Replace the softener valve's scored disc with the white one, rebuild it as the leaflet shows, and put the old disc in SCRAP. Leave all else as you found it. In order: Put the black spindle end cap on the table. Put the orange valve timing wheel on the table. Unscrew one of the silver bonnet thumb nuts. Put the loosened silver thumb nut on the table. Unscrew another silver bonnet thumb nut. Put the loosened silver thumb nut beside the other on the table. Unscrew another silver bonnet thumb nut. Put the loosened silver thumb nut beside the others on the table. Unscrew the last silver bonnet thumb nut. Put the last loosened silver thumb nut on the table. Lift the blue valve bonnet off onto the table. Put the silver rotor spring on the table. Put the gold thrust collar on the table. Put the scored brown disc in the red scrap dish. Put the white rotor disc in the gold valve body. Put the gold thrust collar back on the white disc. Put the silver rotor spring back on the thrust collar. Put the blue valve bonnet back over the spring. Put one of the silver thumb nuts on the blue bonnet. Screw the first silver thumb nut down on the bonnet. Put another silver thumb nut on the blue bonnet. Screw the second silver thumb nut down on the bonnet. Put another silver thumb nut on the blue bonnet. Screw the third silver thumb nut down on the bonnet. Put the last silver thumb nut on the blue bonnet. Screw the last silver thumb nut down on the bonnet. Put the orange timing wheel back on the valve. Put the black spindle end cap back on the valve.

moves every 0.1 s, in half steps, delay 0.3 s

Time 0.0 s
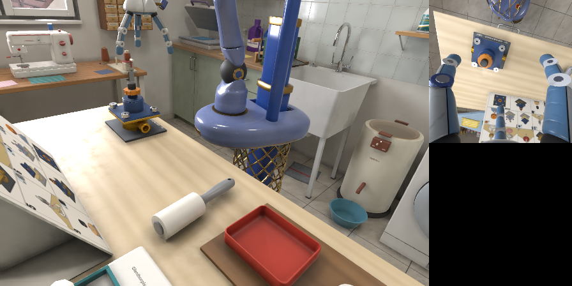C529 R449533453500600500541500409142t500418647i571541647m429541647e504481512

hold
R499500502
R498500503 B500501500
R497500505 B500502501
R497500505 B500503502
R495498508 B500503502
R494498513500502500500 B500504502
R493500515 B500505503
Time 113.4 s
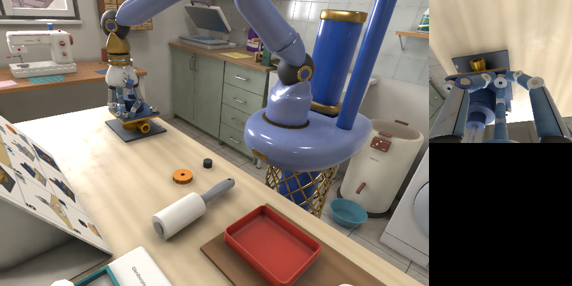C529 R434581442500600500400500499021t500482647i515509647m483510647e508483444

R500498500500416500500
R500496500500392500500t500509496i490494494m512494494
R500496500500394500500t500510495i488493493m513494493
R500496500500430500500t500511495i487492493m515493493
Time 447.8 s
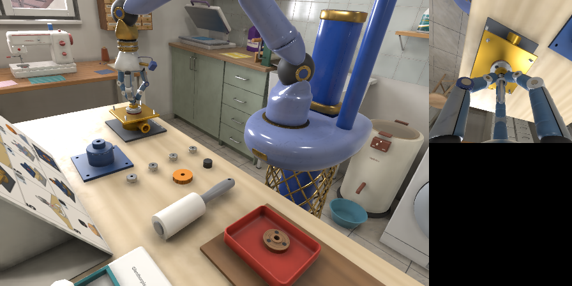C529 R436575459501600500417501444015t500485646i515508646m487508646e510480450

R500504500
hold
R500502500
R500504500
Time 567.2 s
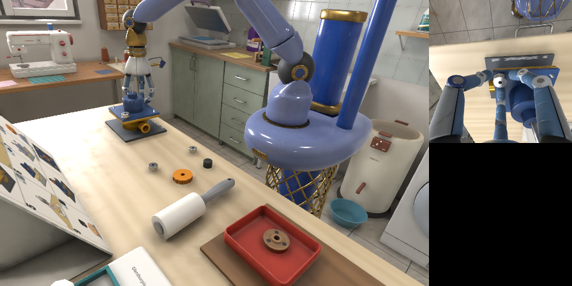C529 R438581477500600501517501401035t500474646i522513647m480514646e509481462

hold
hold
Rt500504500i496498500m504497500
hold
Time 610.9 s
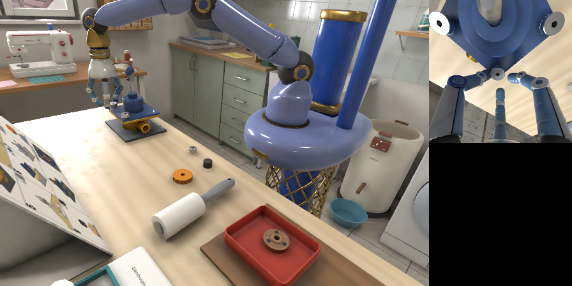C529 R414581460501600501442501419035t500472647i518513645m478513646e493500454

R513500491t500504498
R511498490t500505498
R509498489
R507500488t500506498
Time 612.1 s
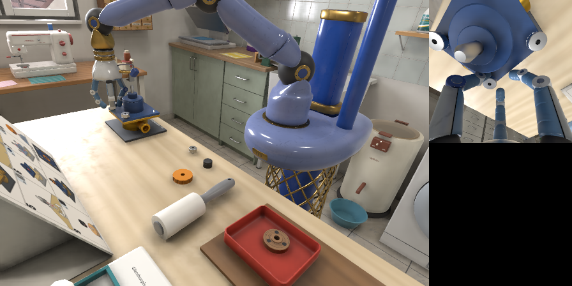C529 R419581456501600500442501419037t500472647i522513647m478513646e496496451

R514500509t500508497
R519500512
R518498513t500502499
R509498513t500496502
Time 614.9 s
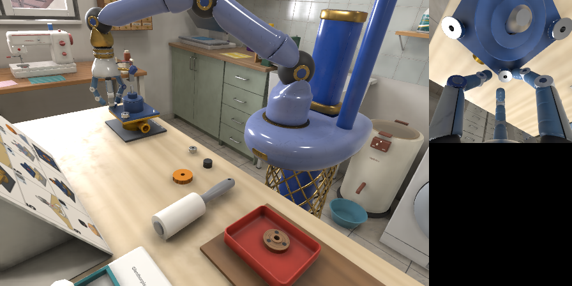C529 R415581463501600500442501418038t500474646i525517647m478513646e493500456

R501498477i503498501
R504498486i505499501
R509500494
R513500494
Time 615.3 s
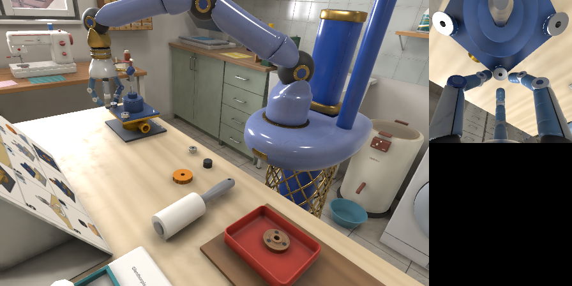C529 R414581460501600500442501419033t500473647i517514645m478513646e493501454

R513500494t500504499
R513500491
R511498490t500505499
R509498489t500506499e506492487
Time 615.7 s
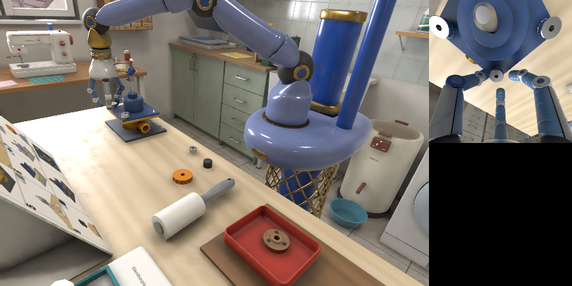C529 R416581459501600501442501418037t500471647i522513646m478513646e495498453

R507500488
R504500486t500506498
R504500486t500507498
R509500494
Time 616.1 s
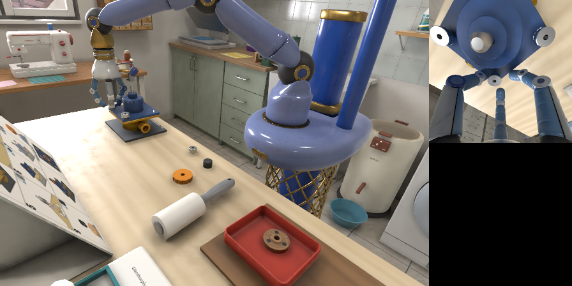C529 R418581458501600500442501419037t500472648i522513646m478513646e496496451

R514500504
R517500511t500506498
R518500513t500502499
R511498512t500497500
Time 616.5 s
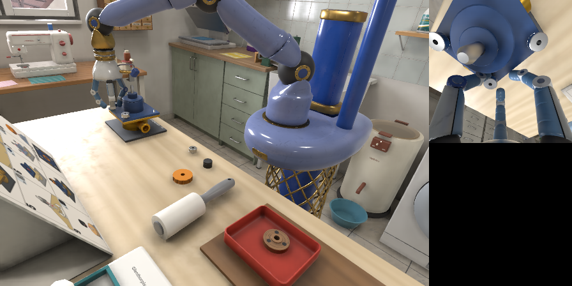C529 R420581456501600500442501419035t500475647i522513646m478513646e497494451

R502500511t500496501
R499500513t500496501m501495499
R500500514m502494499
R503500514m502493499
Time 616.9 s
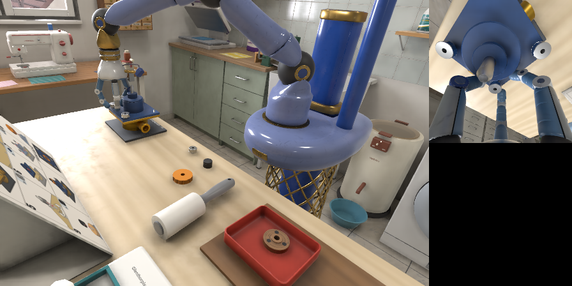C529 R422581458500600500442500418036t500477646i522513646m476518647e499492452

R503500514m503492498
R506500513m503490498
R506500513m504489497
R500500514m506490497
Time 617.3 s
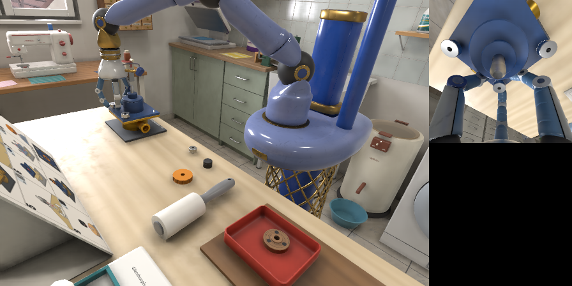C529 R422581461500600500442500418039t500474646i522513646m475518648e498492453

R492500516m507492497
R485500516m506496498
R483500515m500503501
R490500505m498506501
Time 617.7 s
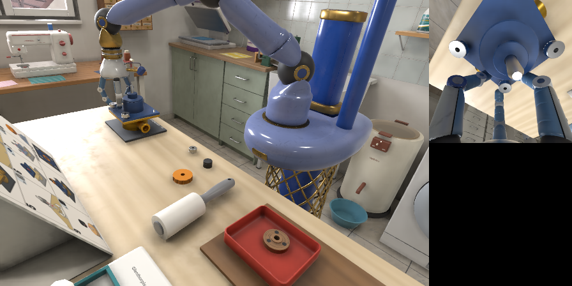C529 R421581464501600500442501419033t500474646i522513646m478508645e498493454

R493500496m497506502
R492500490m498503501
R491500492i496501500
R488500493i495502500
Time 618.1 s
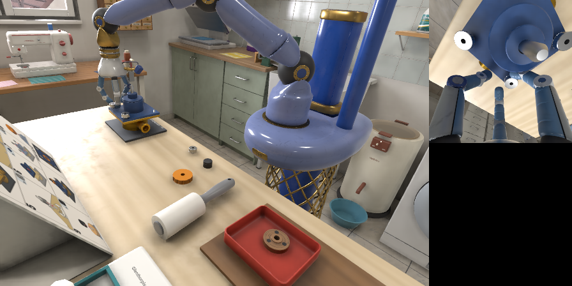C529 R419581466501600500442501418036t500474646i525513647m479511646e496496455

R487500494
R488500497i493502499
R487500499i491502498
R486500503i490502498
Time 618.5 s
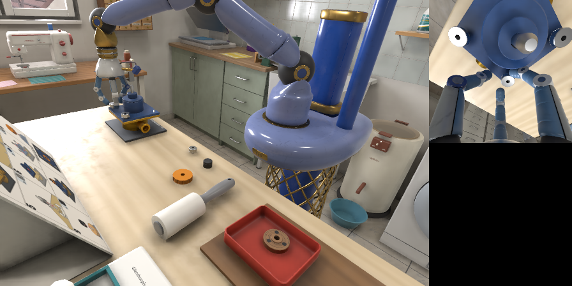C529 R417581464501600500442501418038t500474646i527512648m478513646e495498455

R488500504
R492500495i491498497
R496500483i492496497
R499500476
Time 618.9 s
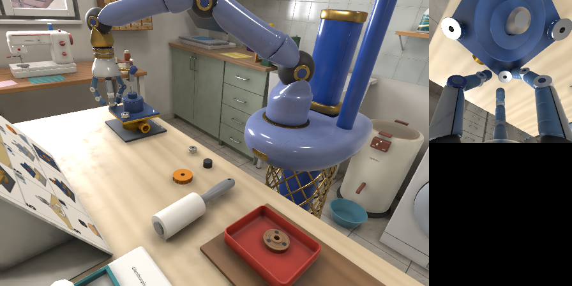C529 R415581463501600500442501418038t500474646i525517648m478513646e493500455

R498500477i503498501
R503500488i506499501
R509500494
R513500494t500503500i503500501
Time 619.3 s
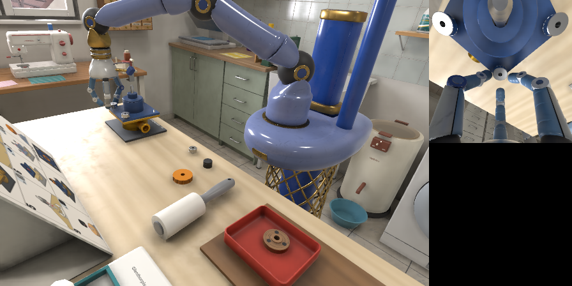C529 R414581460501600500442501419033t500473647i516514645m478513646e493501453

R513500491
R513500491t500504499
R511500490t500505498
R509500489t500506498
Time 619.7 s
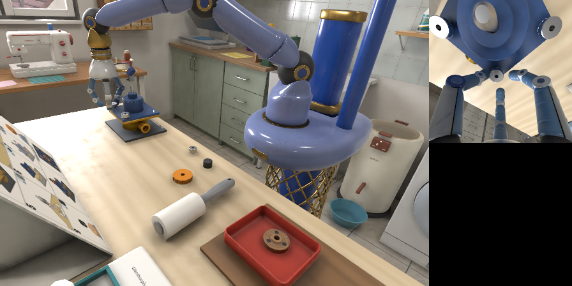C529 R416581459501600501442501419037t500471648i522513646m478513646e494498453

R507500488t500507498
R504498486
R502498485t500507498
Rt500508498
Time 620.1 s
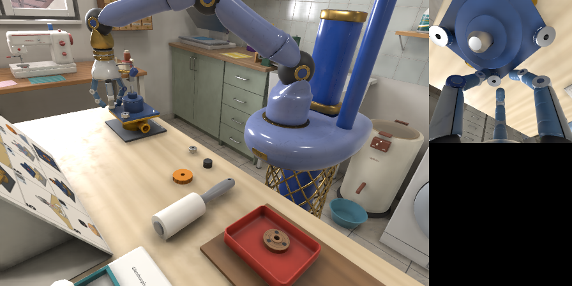C529 R418581458501600501442501419037t500471647i522513647m478513646e496496452

Rt500508497
Rt500508497
Rt500508497
Rt500509497
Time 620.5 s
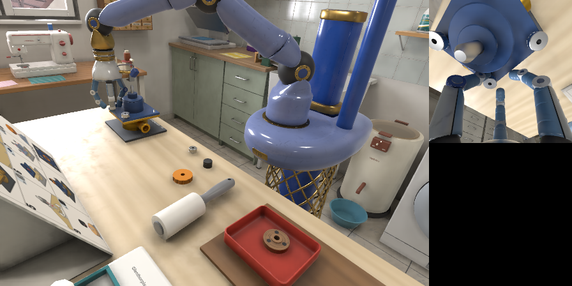C529 R419581456501600501442501419037t500472647i522513647m478513646e496496451

R506500502
R515500507
R517498511
R518498513t500502499
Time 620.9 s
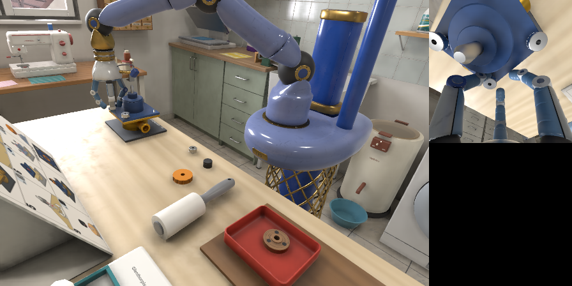C529 R419582456501600500442501419035t500475646i522513647m478513646e497495451

R509500513t500495502
R502500511t500494502
R499500513t500494502
R500500514m501494499
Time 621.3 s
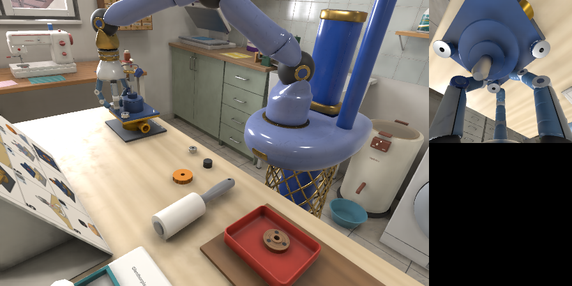C529 R422581458500600500442500418033t500481644i522513647m477516647e499492452

R502500515
R505500515
R508500514m502491499
R506500513m504490498
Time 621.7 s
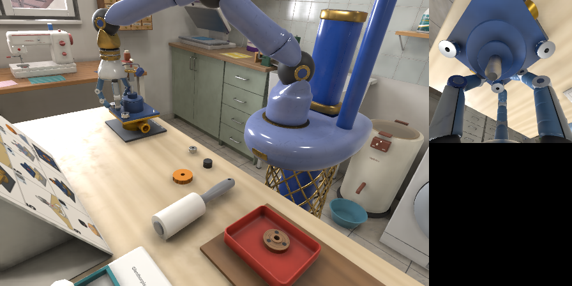C529 R422581460500600500442500418038t500474646i522513647m477519647e499492453

R500500514m505488497
R492500516m507490497
R485500516m507494497
R483500515m501502500
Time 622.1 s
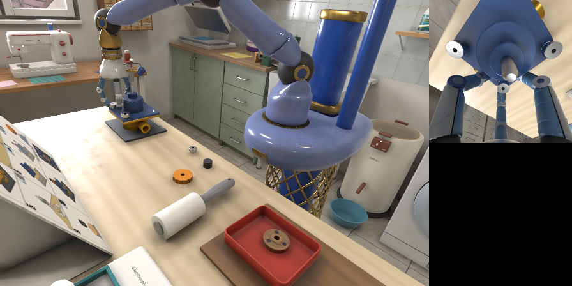C529 R422581463500600500442500418039t500474647i522513647m473515648e499492454

R487500506m499505501
R493500496m498506502
R494500491
R491500492i496502499
